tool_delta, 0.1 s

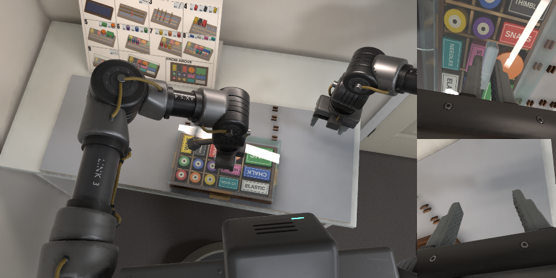R 327 1020 426, 0 100 0, 94 0 -34, 69. L 36 1009 325, 0 100 0, 17 0 98, 13. Base. Camera 1113, -1 93 36, 100 1 0

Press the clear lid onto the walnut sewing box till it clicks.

R500500500500500500501 L500499504500500500487 B500500500
